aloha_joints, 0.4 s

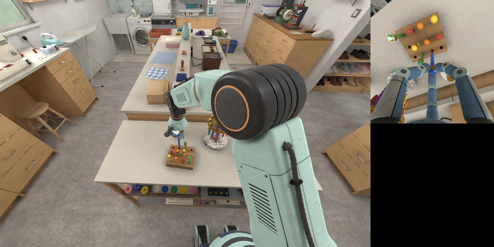R joints -27 31 92 -5 50 -1, 470 244 170, 1 0 -100, 86 51 1, 13, tips 0 -14 146, 12 7 147, -14 8 146. Torso joints 274. Base. Camera 51 210 742, 66 0 -75, 0 -100 0
[-0.473, 0.537, 1.598, -0.088, 0.878, -0.010, 0.09, 0.000, -0.014, 0.146, 0.012, 0.007, 0.147, -0.014, 0.008, 0.146, 0.274, 0.000, 0.000, 0.000]

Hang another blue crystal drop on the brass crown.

[-0.441, 0.400, 1.560, -0.070, 1.053, -0.043, 0.00, 0.000, -0.005, 0.143, 0.002, 0.001, 0.141, -0.003, 0.002, 0.141, 0.274, 0.000, 0.000, 0.000]
